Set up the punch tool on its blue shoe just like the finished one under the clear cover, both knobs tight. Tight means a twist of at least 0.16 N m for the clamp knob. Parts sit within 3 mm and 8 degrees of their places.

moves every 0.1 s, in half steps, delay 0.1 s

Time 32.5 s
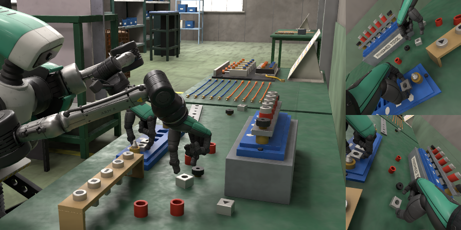C516 R508590473500600500567500574027t514518624i515576625m506543574r490540566l478539559e415567445 L480595517500600499404500529014t515473624i516434625m506455563r490457556l478458551e461547610

R500516500t500502500i500498500 Lt500488497i501511497
R500530500498502499500t501503500i501497500 L498500499t500496499i500503499
R500534500t500501500i500499500 Lt500501500i500499500
R502528501t500506500i500494500 L500498500t500502500i500499500
R500518500t500510500i499490500 L499486502t501502500i501498500
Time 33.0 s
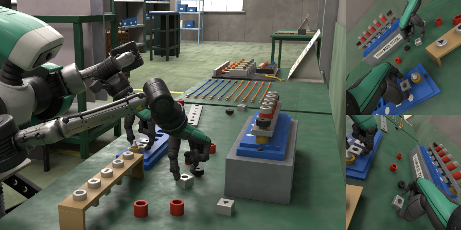C516 R508595473500600500568500573024t515520624i516574625m506543574r490540566l478539559e414570444 L480595516500600499404500529015t515474624i515432625m506455563r490457556l478458551e461547610

R500510500t500505500i500495500 L500474503t501500500i501500500
R499504502t500498500i500500501 L508472515503500500500t500503500i500497500
Rt501501500i501496500 L521480531504502498500t500508500i500493500m500501505r500500503l500502504
R500500500t501509498i501489497m500500498r500500498l501501498 L539488556508504496500t500507500i499493500m500502507r500501503l500501503e490496546
R500496500t501517496i502483495m500500497r500500497 L552494578511504496500t500505500m500502508r500502507l501502506
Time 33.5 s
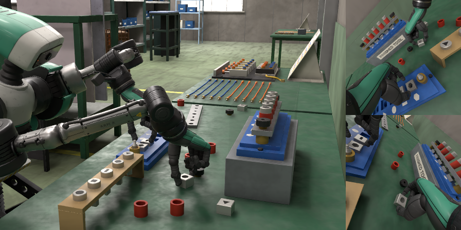C516 R508598473500600500568500573017t515524624i515569626m506543574r490540566l478539559e414571443 L482590520500600501405500530021t515478624i516428625m506456564r490457556l478459551e460546613

R499486502t501516496i502484495m500500497l501501497e500488500 L559496586512504495500m500500506r500501503l501500503
R497476503500502500500t501517496m500500497r500500497 L559498588512506495500m500499504r500500502l500500503
R493476518500510500500m500500497r500500497l500500498 L559498588514506496500r500500502l500500502
R486480538500518500500m500500497l500500498 L559500588514506496500e481512554
R481484557500528500500m500500497r500500497l500500498 L560498587514506493500m500500501
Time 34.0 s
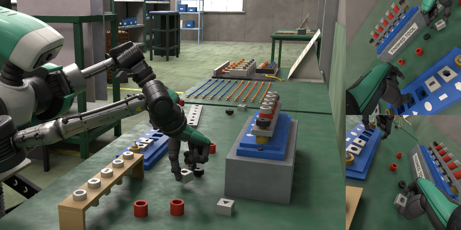C516 R508595474500600500570500571013t515526624i515566625m506543570r490540562l479540556e414569443 L498589543504599512406500534028t515483624i515424625m506456573r490459562l478460557e457549630

R475482570500536500500 L559496588514506493500r500500502l500500501
R473480576500538500500m500500497r500501497l500501498 L559498588512504495500r500500502
R473482579500538500500e494470501 L559498588512504495500e479514540
R473484579500540500500 L560498587514506493500r500501501e479514537
R473482579500540500500m500501498r500501498l500501498 L560498587514506493500r500501501l501501501e479512535
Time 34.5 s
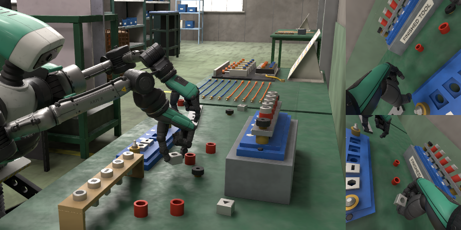C516 R502591493500600500589500546013t515526624i515566625m506543565r490541558l478541553e410564440 L514589567510597524408500539028t515483624i515424625m506456574r490459565l478460559e451554642

R473482579500538500500 L559500588512506495500
R473482579500538500500 L559498588511506493500
R474484578500540500500m500501499r500502499 L560500587512506492500
R474482578500540500500 L560498587512506492500
R474482578500540500500 L559498588512504492500e490506512
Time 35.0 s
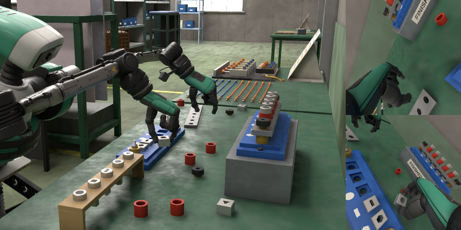C516 R494587514500600500599500511014t515526624i515566625m506545563r490542556l478542551e415555448 L531588592517592534410500544028t515483624i515424625m506456574r490460566l479461560e447558650

R474484578500538500500 L559498588512504492500e491504511
R475488573500536500500 L559498588512506492500e492506509
R478494567500534500500 L560498587512506492500
R482506550499526502500 L560498587512506492500
R487520534499516502500 L559498588512506492500
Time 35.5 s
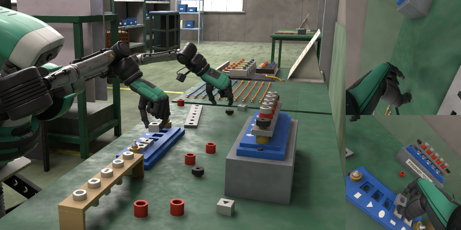C516 R488584534500600500597500477014t515526624i515566625m506545563r490543556l478542551e423547464 L547588616524587543413500549028t515483624i515424625m506456574r490460566l479461560e445560652

R493526518500508500500e506498515 L560498587512506492500
R498524506 L559498586511506491500e513502487
L557500582511506491500e517500483
R497500500 L552496575511504491500e515500479
L539508559509504492500e518504481
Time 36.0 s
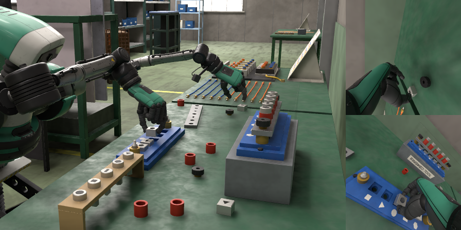C516 R486589539500600500595500469014t515526624i515566625m506545563r490543556l478542551e425546469 L564588640532580551415500553028t515483624i515424625m506456574r490460566l479461560e448561649

L531510541e513506485
R500498500 L516514521503502497500
L503516505
L500508497
L498504499
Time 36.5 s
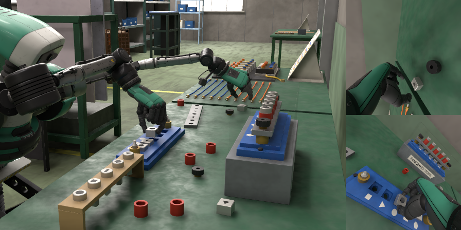C516 R486589539500600500595500469014t515526624i515566625m506545563r490543556l478542551e425547469 L570591650536576554417500555028t515483624i515424625m506456574r490460566l479461560e451563646

hold
hold
R500500500
R498504499500504500500
R498508499
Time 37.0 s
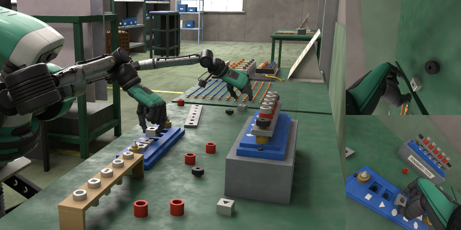C516 R486590539500600500595500469014t515526624i515566625m506545563r490543556l478542551e425547469 L570592650536576554417500555028t515483624i515424625m506456574r490460566l479461560e451563646

R498510499500502500500
R500508497
R501506496
R503506497
R501508498
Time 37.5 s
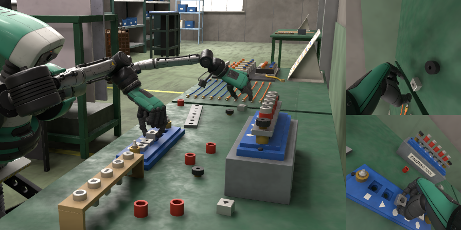C516 R486592538500600500595500468014t515526624i515566625m506545563r490543556l478542551e426548468 L570592650536576554417500555028t515483624i515424625m506456574r490460566l479461560e451563646

R499510502
R499512502
R497512503
R500498500
R500498503t504516496
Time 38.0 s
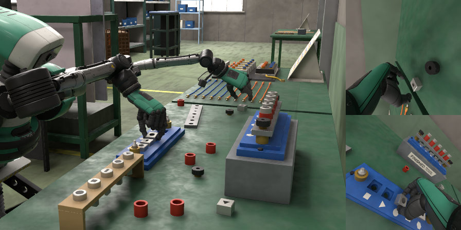C516 R486594537500600500595500467014t514527624i515566625m506545563r490543556l478542551e426549468 L570591650536576554417500555028t515483624i515424625m506456574r490460566l479461560e451563646

hold
hold
hold
hold
R497498503t503515496i502487496 L499514502t500499500i500501500
Rt501507499i501494499 L497526503t500497500i500502500
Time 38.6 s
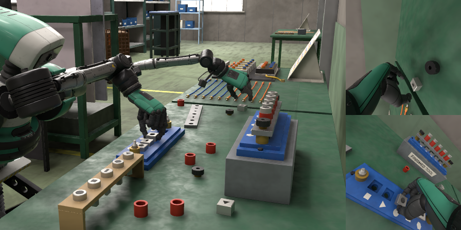C516 R486594538500600500595500468014t515526624i515566625m506545563r490543556l478542551e426549468 L570592650536576554417500555028t515483624i515424625m506456574r490460566l479461560e451563646

Rt500499500i500499500 L496530505t501491499i501508499m500500498r500499498l500499498
R499494502i500501500 L497524503499498502500t500495500i500504500m499500500r500499500l500499500
R499482502t500498500i500501500 L499518502t500492500i500508500m500500501
R500468497t500501500i500499500 L500510500500500500500t499498501i499502501m500500501r500500501l500500501
R500456482501502498500t500499500i500500499 Lt500497500i500503500
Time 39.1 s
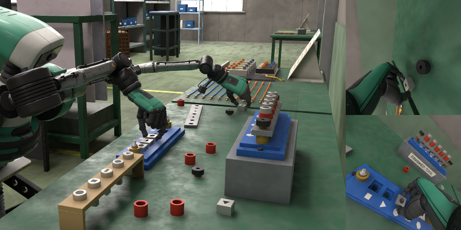C516 R486592538500600500595500468017t514525624i515568625m506545563r490543556l478542551e426548469 L570598651535577554416500554018t516476624i515430625m506457574r490459566l479460559e451565647

R499450460503502500500t500493500i500507500m500499505r500498504l500498504 Lt500499500
R500460432506500499500i500508500m500498507l500499503 Lt500492498i501508498m500500499r500500499l500500499
R499474408508502496500m500498507r500498507l501498506e458506426 L498496499t501487496i502514496m500500497r500500497l500500497
R499488395508502496500t501497500i500503500m500500506l501500503e447512417 L498482499t501484495i502517495l501500497
R499496392508502496500m500500505r500500502l500500503e443520418 L498464499m500500497r500500497
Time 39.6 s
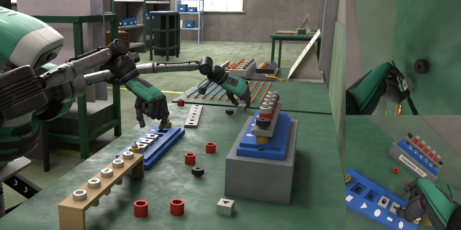C516 R486582525502600504594500467025t514519624i515575625m506543569r490541560l478540554e419547458 L570599651535577554416500555013t515473624i515432625m506457573r490459565l478460559e451565648

R499500392510502498500r500500502l500500502e441526424 L497450495t501484496m500500497r500500497l501499498
R502500392510502498500r500500502 L489446488m500500497l500500498
R509502393510502498500 L470456467500498500500m500500497r500500497l500500498
R519502396508502496500r500500502l500500501 L452466445500494500500m500500497r500500497l500500498
R531502398508502496500 L440478429500494500500
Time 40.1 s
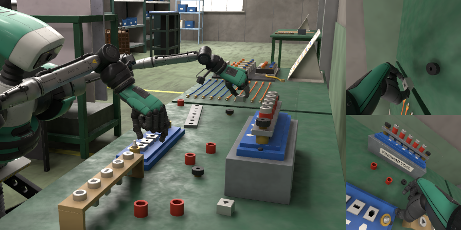C516 R488582496505599513594500465027t515517624i515576625m506543574r490541564l478540558e404554439 L567588647535577554416500554013t515472624i515433625m506456568r490460561l479460555e449562648

R539502400508502496500r500499501 L432486419500492500500m500500497r500499497l500499498e474490522
R547502404508502496500l501499501e485514487 L429490417502492501500
R554502410509502495500e498510496 L430492415500492503500
R562502416509502495500e512508505 L430492418499492502500m500499498r499499499l500499498
R571504421508502496500 L430494418499492502500
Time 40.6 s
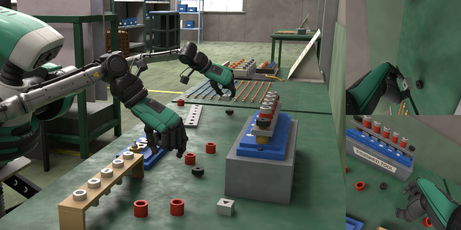C516 R499582470508598521593500464027t515517624i515576625m506543574r490540566l479539560e398560433 L550584626532576556413500549013t515472624i515433625m506456564r491459557l479459552e443560655

R576500425508502494500 L430490415500494503500
R576504428508502494500 L430494415500494503500r500499499
R575504429507502495500 L430492415502492501500
R571510434507502495500 L429492417502492501500e517476473
R556522448507504495500 L430492415499492502500e519470469
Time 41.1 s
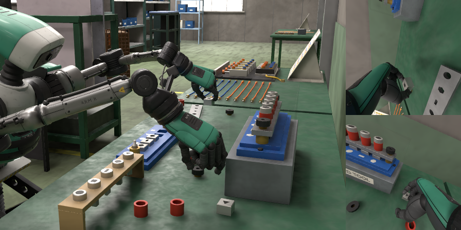C516 R519583449511595529593501463027t515517624i515576625m506543574r490540566l479539560e410562441 L531582604528576558410500543013t515472624i515433625m506455563r490458556l478458551e444557653

R540530465 L430492415499492502500e523470460
R520526485 L430490415500492503500e527470452
R507524498 L429492417502492501500e526468447
R502512501 L429492417502492501500e527468439
L430492418502494501500e524468437
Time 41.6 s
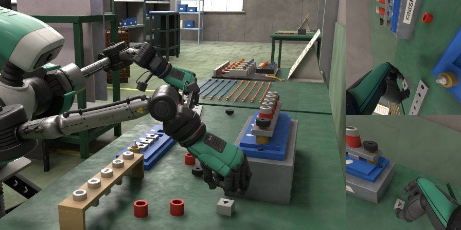C516 R528590441513594531592500462027t515517624i515576625m506543574r490540566l479539560e418565448 L513580582524577560407500537013t515472624i515433625m506455563r490457556l478458551e450550642

L430494418499494502500e524472431
L435498422499492502500e520472426
L447508435e508466434
L460520451502496501500e503472450
L478536474e506494471
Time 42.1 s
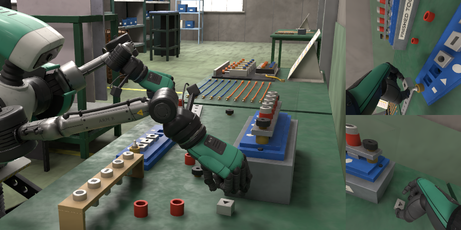C516 R528590441513594531592500461027t515517624i515576625m506543574r490540566l479539560e418565448 L496580561520577561405500532013t515472624i515433625m506455563r490457556l478458551e455541624

L491546492e509510489
L497542500
L500528500
L500514500
hold
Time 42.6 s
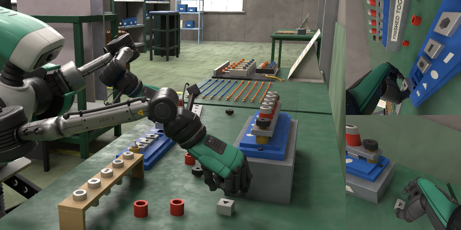C516 R528590441513594531592500461027t515517624i515576625m506543574r490540566l479539560e418565448 L493590557520577561405500531013t515472624i515433625m506455563r490457556l478458551e457542620

hold
hold
L499498502496500502500
L500502503492504506500
L503506503492506506500
L505506504
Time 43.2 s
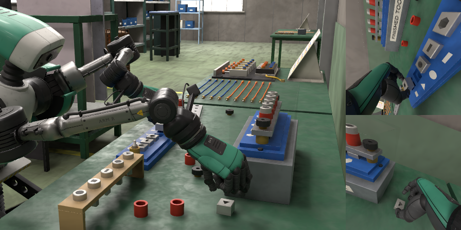C516 R528590441513594531592500461027t515517624i515576625m506543574r490540566l479539560e418565448 L493591557519579559405499532013t515472624i515433625m506455563r490457556l478458551e457543622

L503506505
L503506505
L502506504
L500508500
L498510499
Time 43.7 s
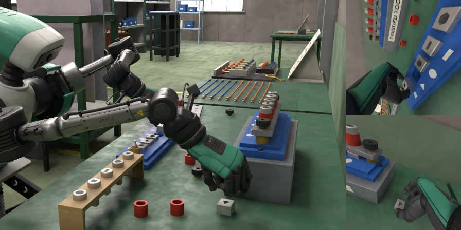C516 R528590441513594531592500461027t515517624i515576625m506543574r490540566l479539560e418565448 L494593558518580557406498533013t515472624i515433625m506455563r490457556l478458551e457545624

L498510499
L498506499
hold
L500502500
hold
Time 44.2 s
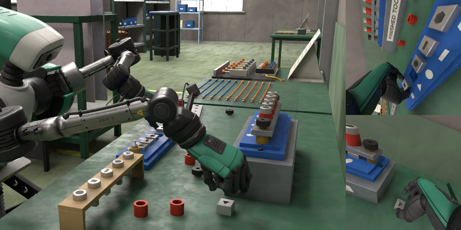C516 R528590441513594531592500461027t515517624i515576625m506543574r490540566l479539560e418565448 L494595558519580557406498533013t515473624i515433625m506455563r490457556l478458551e457546624

hold
R500514500t500501500i500499500 Lt500491498i501509498
R498528499t500506500i500495500m500500499r500500499l500500499 L500500500t500499500i500501500
R497532497501500498500t500502500i500498500m500501500r499500500l500501500 Lt500501500i500499500
R497526497t500506500i500494500 L500498500t500501500i500498500
R500518500t500509500m500500501 L499486502t500502500i500498500
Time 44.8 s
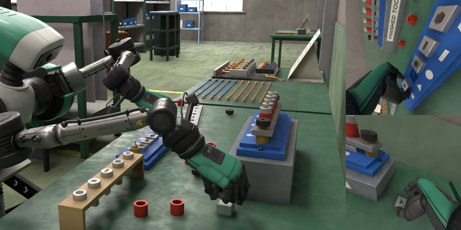C516 R528596441514594532592500461023t515521624i515573625m506544574r490540566l479539559e417568446 L494595558519580557406498533016t515475625i515432625m506455563r490457556l478458551e457546624

R500510500t500504500i500495500 L500476503t500502500i500497500
Rt500503500i500495500l500499500 L504474514496498502500t500506500i500495500m500501504r500502502l500501501
Rt500497500i500498500 L511480527492496504500t500503500i500498500m500501506r500502506l501502505e486496532
R499500502t500506499i501494499m500500499r500500499l500500499 L523488556486496504500t500508500i500493501m500500506r500501505l500502504
R499498502t501513497i502489497m500500497r501500497l501500497 L534494581479494506500t500510500i500490501m500500506r500501503l500500505
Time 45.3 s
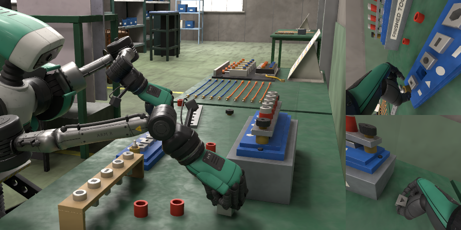C516 R528598441514594532592499461016t515525624i515568626m507543574r490540566l478539560e416569445 L495590562516582554405498532022t515479624i515427625m506457567r490459559l478460553e456545627

R499484502t501518495i502484495 L538500595475492508500m500500505r500500502l500501504
R495468506m500500497r500500497l501501497 L540500599474490507500m500500504r500500502l501501504
R481458523500498500500i502483495m500500497r500500497l501501497e482478485 L540500599475490505500r500500502e445542584
R461456543m500500497r500500497 L539498600475490505500t500501500m500500501r500500502e441542576
R442466563m500500497r500500497l500500498 L540498599475492505500r500500502l500500501e445542563
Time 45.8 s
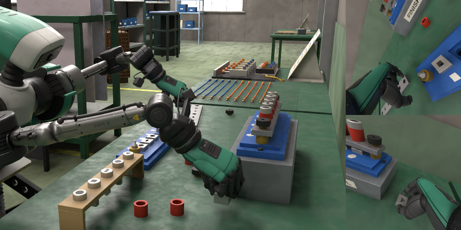C516 R525592444513594532593500462013t515528624i515567625m507543570r490540561l479540555e414567444 L506591587507593535403498524037t515489624i515417626m506456574r490460563l479461559e444555652

R430480577502498501500t502516496i502484495m500500497r500500497l500500498 L542500600473492504500r500500502e446540552
R426488582 L540502599473490504500r500500502
R426492582500496503500m500500497r500501498l500501498 L540502599473490504500
R428490586 L538500592476492504500
R431490588502496501500 L531500581477492502500
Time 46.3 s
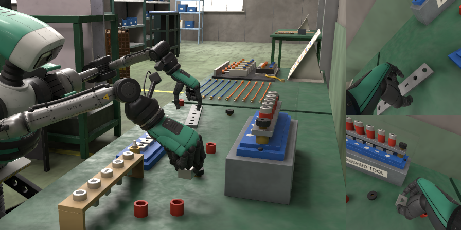C516 R507587465513594532593500463013t515527624i515567625m507544565r491540558l479541552e400565433 L517591613501599511401499517037t515489624i515417626m506456574r490460566l478461560e431566665

R439490592m500501498r499501499l500501499 L524504562483494502500
R446490596e493484499 L517508543490496499500
R455490601502496501500 L509512521496498499500
R462490604m500501499r500502499 L502514507
R471492606499496502500 L500510500
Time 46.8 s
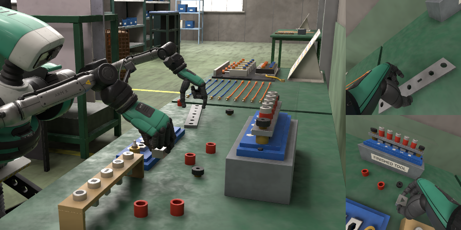C516 R492585491512594533594500466013t515527624i515567625m507545563r490541557l478542551e396562432 L521593625499600500401499513037t515489624i515417626m506456574r490460566l478461560e426569668

R481490610e547476534
R490490612e555474543
R496492611500498500500e559476552
R500492609502496501500e556474557
R503488609
